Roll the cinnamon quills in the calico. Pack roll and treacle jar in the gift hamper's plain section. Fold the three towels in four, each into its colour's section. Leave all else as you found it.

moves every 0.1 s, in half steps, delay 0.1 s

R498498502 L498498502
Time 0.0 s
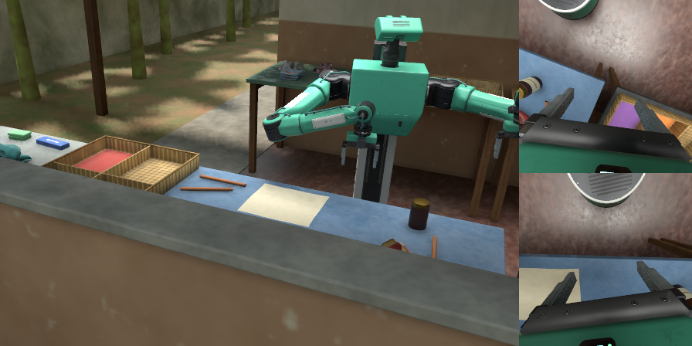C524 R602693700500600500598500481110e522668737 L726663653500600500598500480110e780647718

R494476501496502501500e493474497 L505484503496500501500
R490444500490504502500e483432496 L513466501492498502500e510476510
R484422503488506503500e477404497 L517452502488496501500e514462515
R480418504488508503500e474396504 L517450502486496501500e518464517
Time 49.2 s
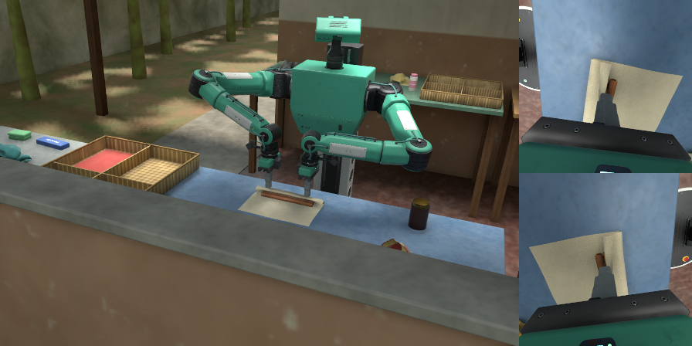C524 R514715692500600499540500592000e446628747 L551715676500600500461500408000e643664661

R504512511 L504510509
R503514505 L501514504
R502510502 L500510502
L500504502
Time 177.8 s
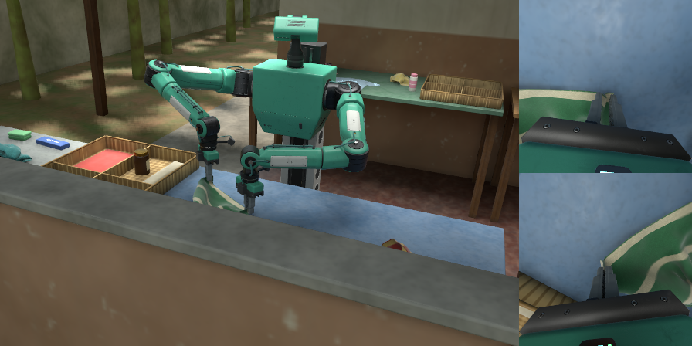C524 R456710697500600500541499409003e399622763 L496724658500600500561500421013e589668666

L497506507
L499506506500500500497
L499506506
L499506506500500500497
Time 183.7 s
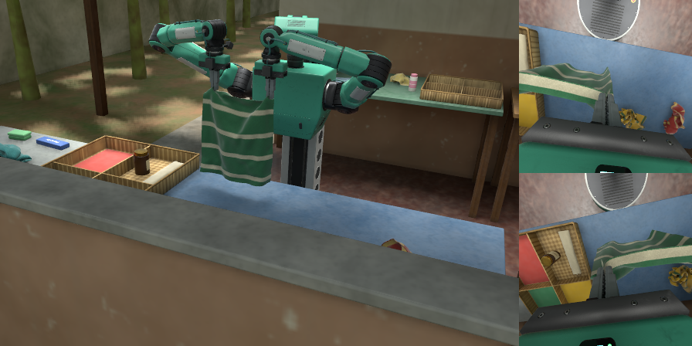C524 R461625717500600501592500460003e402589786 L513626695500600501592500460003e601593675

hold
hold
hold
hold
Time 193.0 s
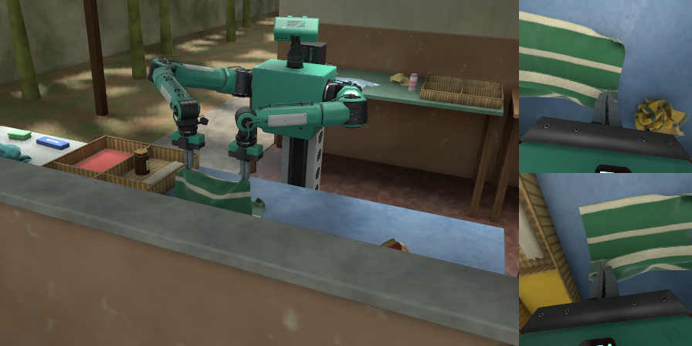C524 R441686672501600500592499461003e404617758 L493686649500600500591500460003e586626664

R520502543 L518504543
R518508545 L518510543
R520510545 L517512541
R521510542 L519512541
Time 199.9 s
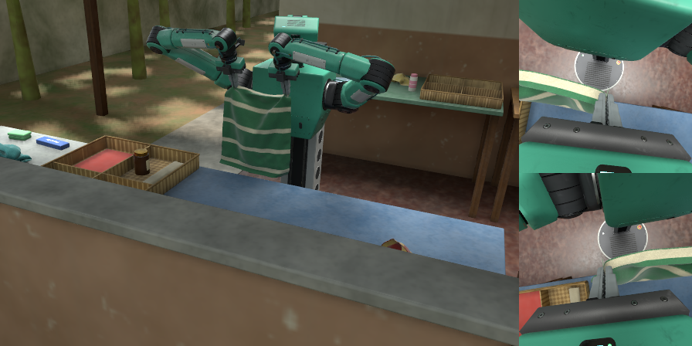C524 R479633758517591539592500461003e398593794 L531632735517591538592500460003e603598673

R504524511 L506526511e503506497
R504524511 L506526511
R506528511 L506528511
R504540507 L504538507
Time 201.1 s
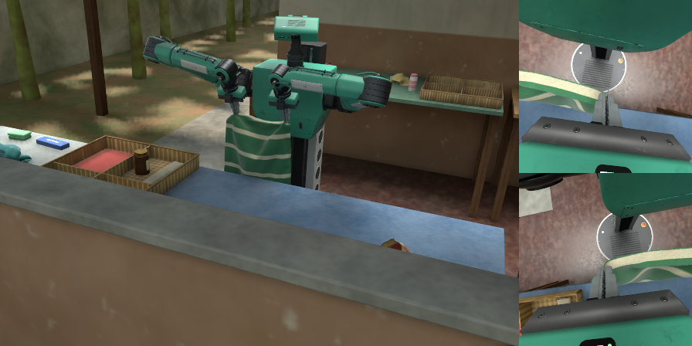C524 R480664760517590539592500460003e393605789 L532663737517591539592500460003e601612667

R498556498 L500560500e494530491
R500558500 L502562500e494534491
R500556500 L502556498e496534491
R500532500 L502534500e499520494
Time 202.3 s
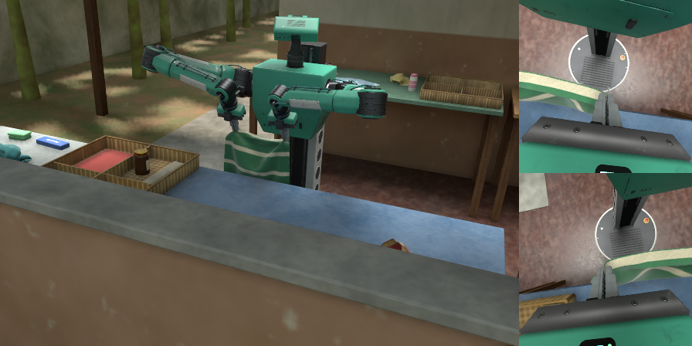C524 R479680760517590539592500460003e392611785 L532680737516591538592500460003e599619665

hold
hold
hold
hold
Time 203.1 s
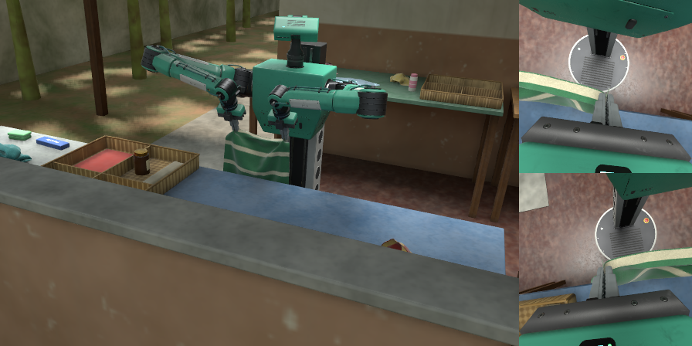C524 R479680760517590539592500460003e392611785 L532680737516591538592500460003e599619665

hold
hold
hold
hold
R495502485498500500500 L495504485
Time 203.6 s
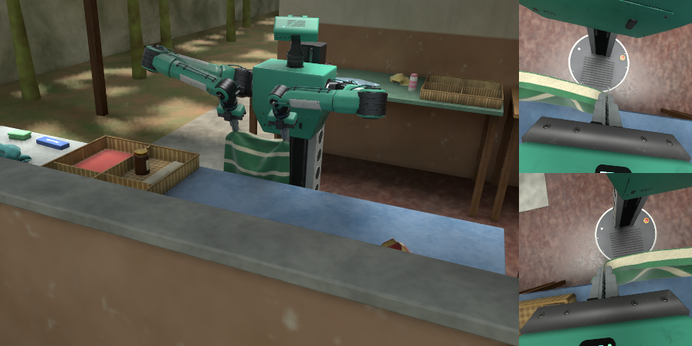C524 R479680760517590539592500460003e392611785 L532680737516591538592500460003e599619665

R487506470497500503500 L487508468498500500500
R486510462497500503500 L485510460496500501500
R485512460 L486508462
R484510463496498501500e504502489 L486508464497500503500
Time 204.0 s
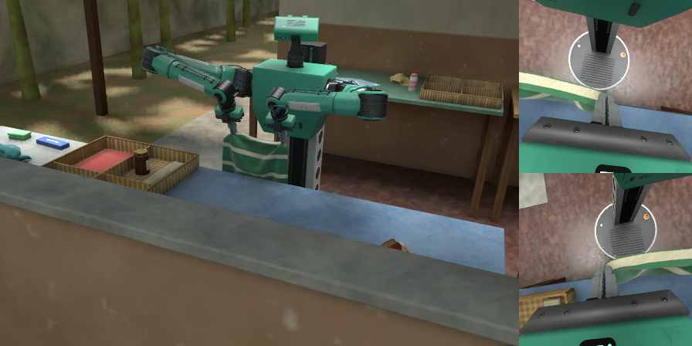C524 R476682753516591537592500460003e392613783 L529682730516591537592500460003e600621665

R482508465495498503500 L488508466
R482508465495500503500 L488508464496500501500
R484508463 L484510463496500501500
R483506459496500501500 L483508461494500501500
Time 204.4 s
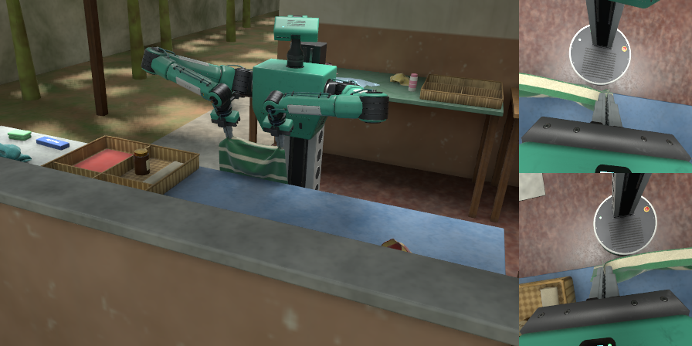C524 R472684745515592535592500461003e393613781 L525684721515592535592500460003e601623664

R480504457493500504500 L485506458493500504500
R483504459493500504500 L484504456493500504500e500496500
R483504459493500504500 L482504457495500503500e496496501
R484504456493500504500 L480504457495500503500
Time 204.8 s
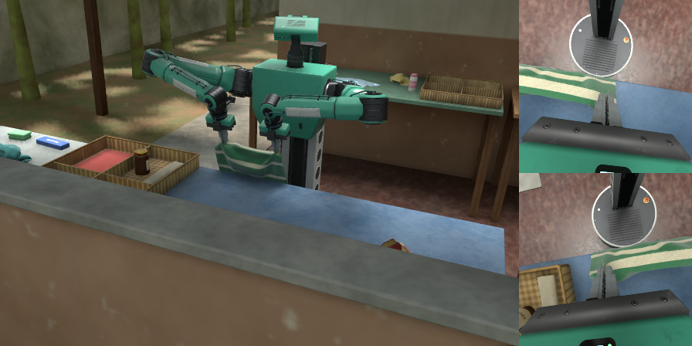C524 R468685735513594531592500461003e394614778 L521685712514594531592500460003e601623664

R484504454493500504500 L480506457493500504500
R484504454495498503500e508498482 L482506455493500504500
R484504456495500503500e508498482 L482506457492498502500
R482506457493500504500e507500484 L482506457492498502500
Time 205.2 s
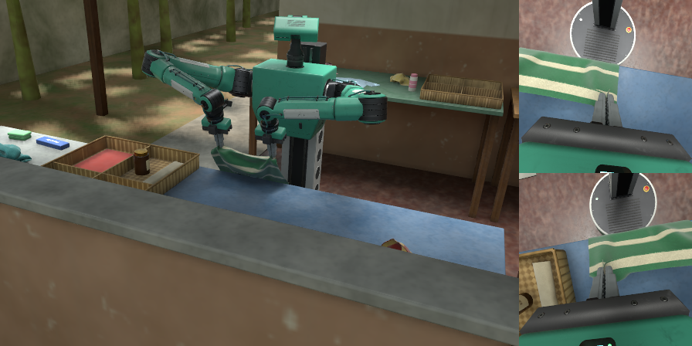C524 R464687725511596527592500461003e395614775 L517687702512596527591500460003e600623664

R480506457492500502500e505504485 L480504457493500504500
R481506459492500502500e505506485 L481506459495500503500
R483504459493500504500e507504484 L481506459495500503500
R483504459495500503500e508504482 L483504459493500504500
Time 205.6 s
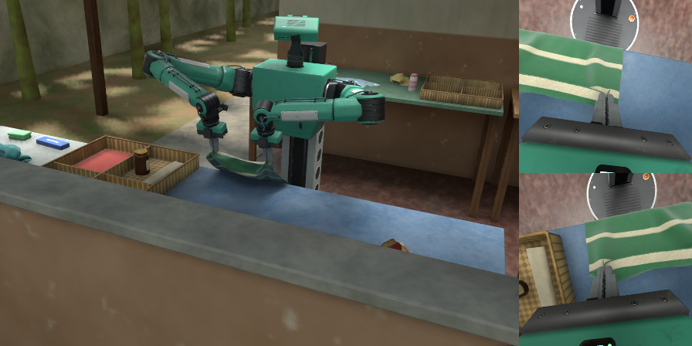C524 R459688715510597522592500461003e396614772 L512688692510597523592500460003e598624664

R482504457495500503500 L482502457493500504500
R482504455493500504500 L482502453493500504500
R481502449491500504500 L479502451491500504500
R478500447491498504500 L479500449491500504500
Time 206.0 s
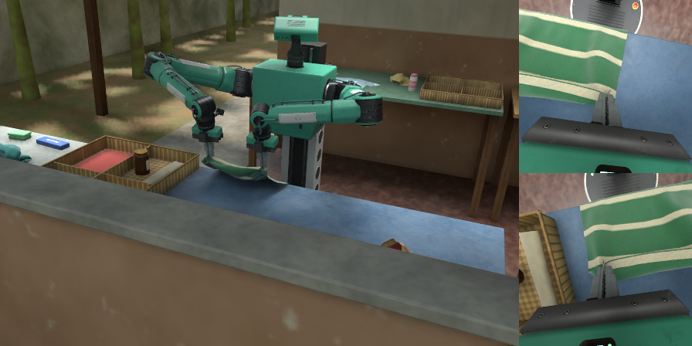C524 R455690705508598518592500460003e398615768 L508689682508598518592500460003e595624664

R479502449491498504500e512502479 L479500449491500504500
R479502449491500504500e512500479 L479502449491500504500e482498502
R476500448491500504500e512502479 L479502449491500504500e480496500
R476500448491500504500 L479500449491500504500
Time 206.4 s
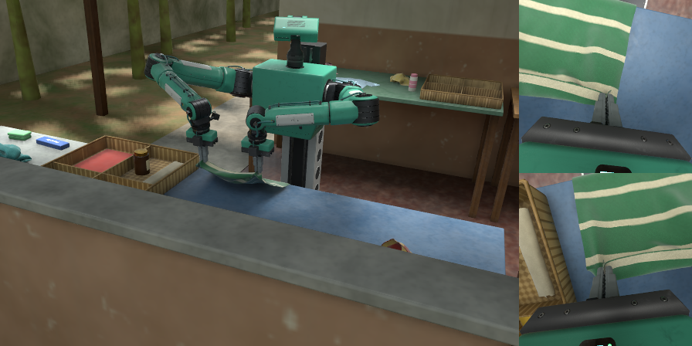C524 R450690693505599512592500461003e400616764 L503690671505599512591500460003e592624664

R479500449491500504500 L479500451491500504500
R482498455491500504500 L480500455493498504500
R485494460 L483496461495498503500
R486494464495500503500 L484496465495500503500
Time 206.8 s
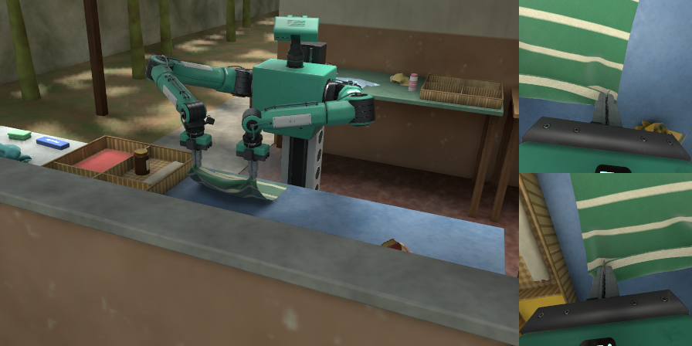C524 R445691682502600506592500461003e402617760 L498690660503600506592500460003e589625664

R486496464495500503500 L484496465494500501500
R484496465495500503500e514502479 L484496465494500501500
R484494465e516500478 L486494462495500503500
R486492462494500501500e516504478 L486494462495500503500
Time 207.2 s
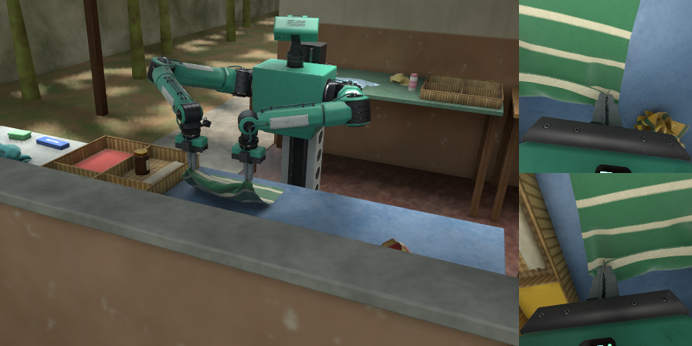C524 R442690674501600503592500461003e405617756 L494690652501600503592500460003e585625664

R487494468e513506483 L489494468
R497490497 L501490496
R510486527498500502500 L514486526498500500500e513486501
R520482543 L519482539
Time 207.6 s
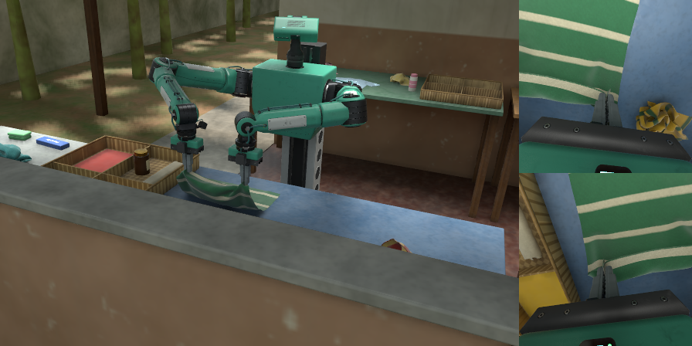C524 R440689670500600501592500461003e405616756 L493689648500600501592500460003e585624665

R522484544 L517482541
R519486541 L515484540
R519488539 L514488538
R519490541e490490519 L517492539
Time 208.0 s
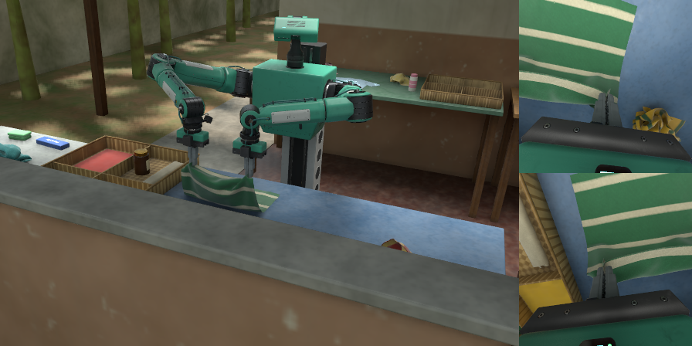C524 R444686679499600500592501461003e402614762 L496685656500600500592500460003e589622665

R520494543e490490519 L519494541
R520496543e490494519 L521496542
R519498541e491498516 L520498543
R519498541e491498516 L520498543
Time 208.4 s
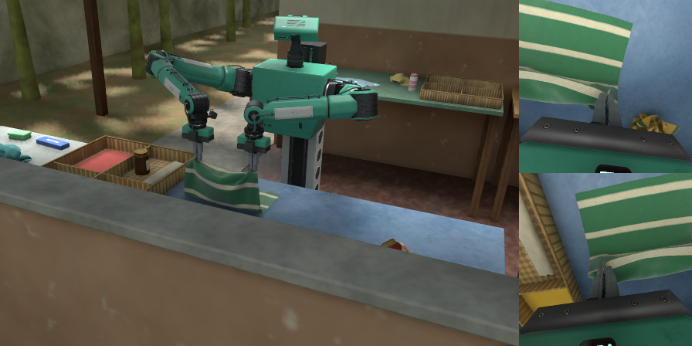C524 R448685688499600500592500461003e400612767 L500684665500600500592500460003e593620665

R517500541e492498518 L519500541
R517504541 L517504541
R519508539 L517508539
R518512537 L516512537
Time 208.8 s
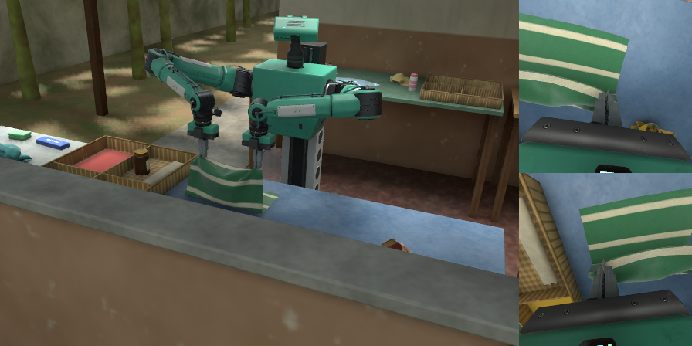C524 R452686697499600500592501461003e398612771 L504685674500600500592500460003e596620665

R518514535 L516516535e506500499
R516512535 L516514537
R514512538 L518512537
R514520536 L518520535
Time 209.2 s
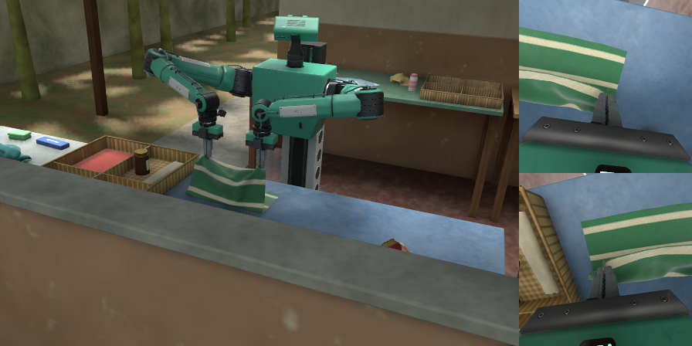C524 R455689705499600500592501461003e396612774 L507688682500600500592500460003e598620665

R515524532 L515524532
R515526532 L515526532
R513522532 L515526532
R509512521 L511516520
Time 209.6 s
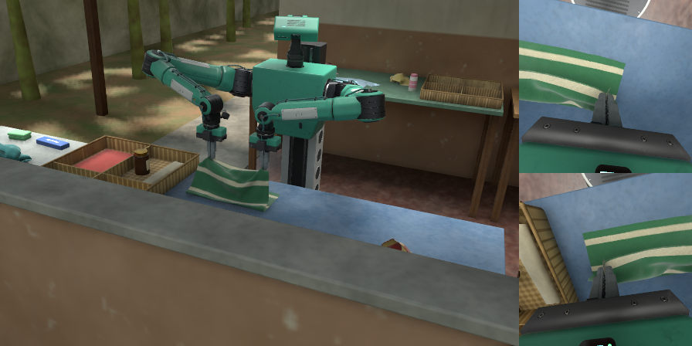C524 R458694712499600500592501461003e395615775 L510694689500600500592500460003e598622664

Re502498500
hold
R502498502
hold
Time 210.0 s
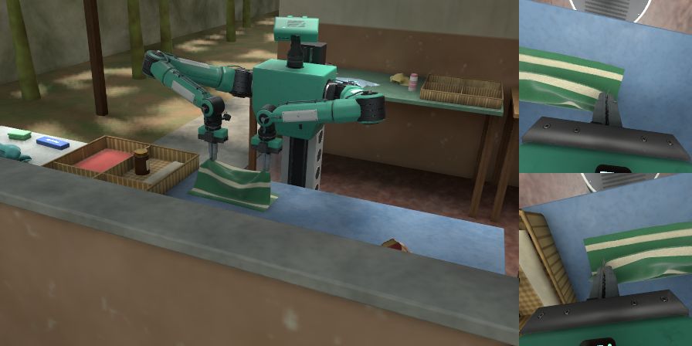C524 R459695713500600500592500461003e395615775 L511696690500600500592500460003e599623664

hold
hold
hold
R504512507 L502512508e494502499
R505526515500500498500 L501524516e491508498
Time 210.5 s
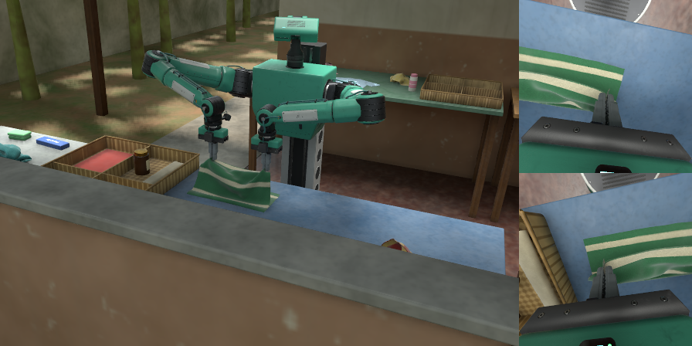C524 R459696713499600500592500461003e395615775 L511696690500600500592500460003e598623664

R504532518 L502528518e491514496
R502530518500502500500 L504528518e493516497
R502528518 L503528516500502502500e493516497
R502528520 L503530516
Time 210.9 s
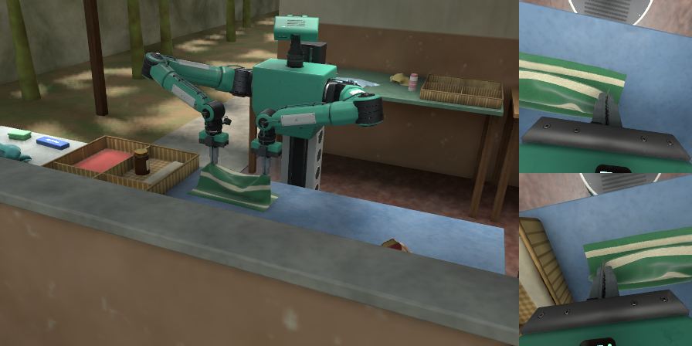C524 R459703717500600500591500460003e394618776 L512703694500600500591500459003e596626664

R503526516 L503528514
R506530511500500498500 L504530511
R506528507 L506528507
R506530507 L506528507
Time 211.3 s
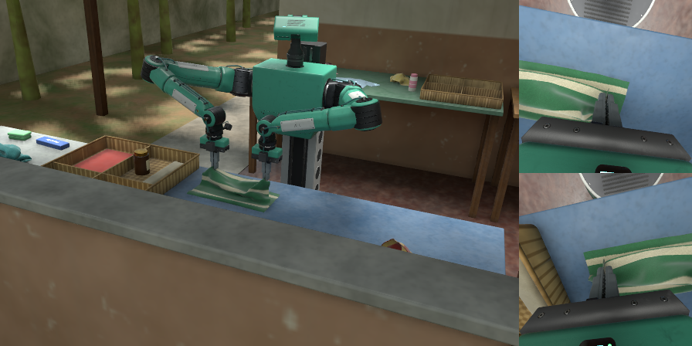C524 R460709720501600500591499460003e393622775 L512709696500600501591501459003e595630663

R506528507 L506528509
R506528509 L504528509
R504524507 L504524507
R503518505 L503520503
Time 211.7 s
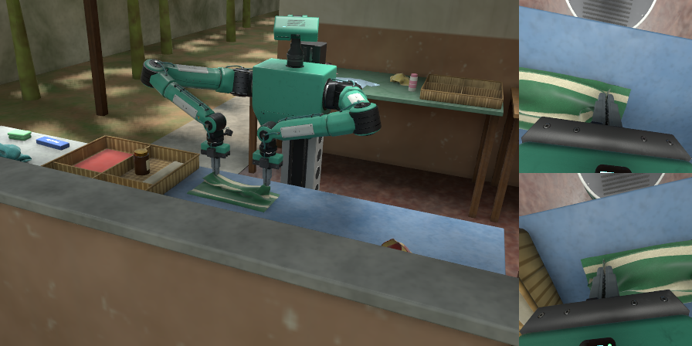C524 R461716721501600500591499460003e393625774 L513716698500600501591501459003e594634663

R503518503 L503518503
R501518504 L502518502
R500516502e505504493 L500516500
R500512502 L500512500e492502502
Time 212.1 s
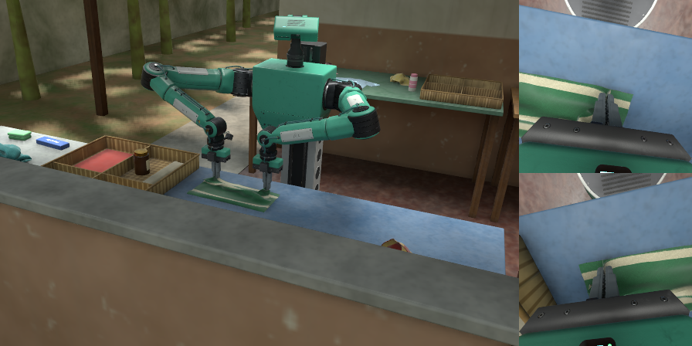C524 R461720722501600500591499460003e393627773 L513720698500600501591501459003e594637662

R502508502 L500510502e492496500
R502508502e502506491 L500508502e494504499
R502506502 Le496508501
hold
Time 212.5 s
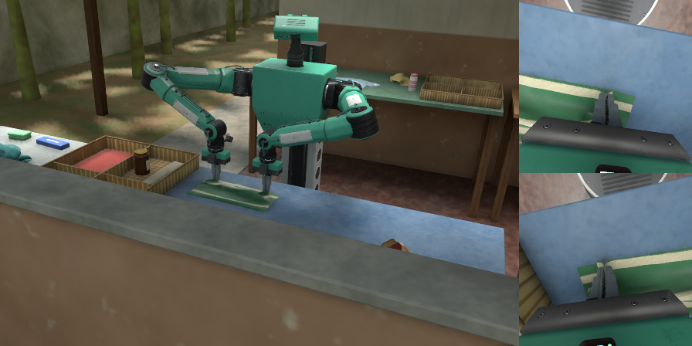C524 R461723722501600500591499460003e393628772 L513723698500600501591500459003e593637663

hold
hold
hold
R502502500 L502502502
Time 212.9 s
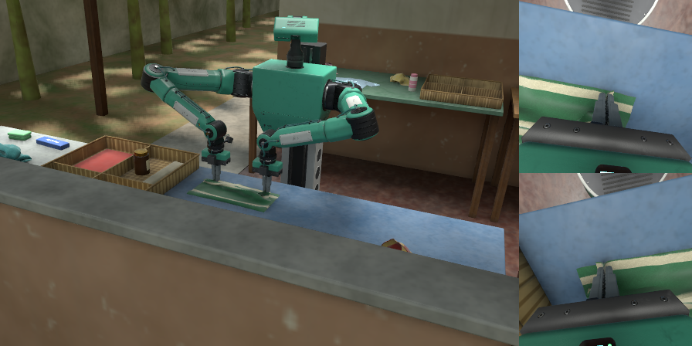C524 R461723722501600500591499460003e393628772 L513723698500600500591500459003e593637663

R502502500500502502500 L501504504
R502504500 L501504504498500498500
R502504500498500502500 L503504503
hold
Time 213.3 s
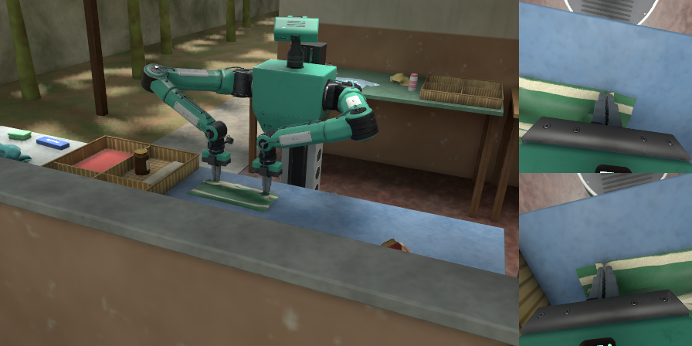C524 R461724721500600500591500459003e394629771 L513724698500600500591500459003e592637663

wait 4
R502500502
L502502502
hold
R500500502 L502500502
